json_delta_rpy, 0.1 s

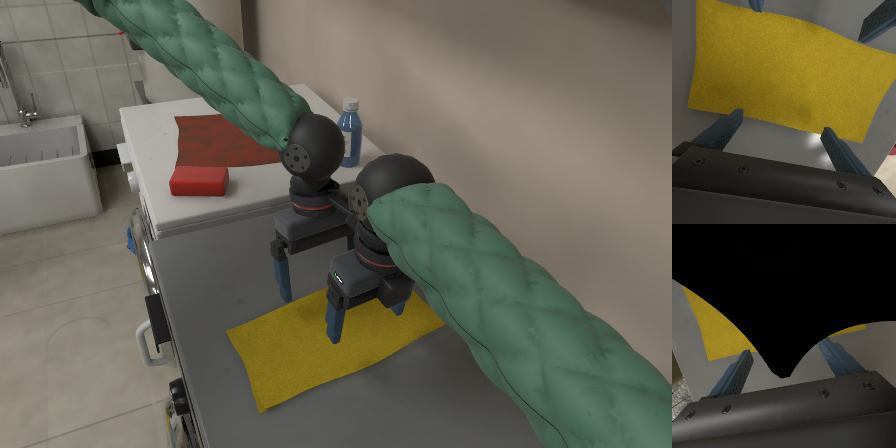R 662 212 74, -1 14 -99, 99 11 0, 90. L 649 330 51, 2 -14 -99, -99 -11 0, 108. Camera 409 -194 560, 36 73 -58, 90 -43 3

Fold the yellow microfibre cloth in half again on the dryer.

{"left": {"position": {"x": 0.0, "y": -3.0, "z": -4.9}}}
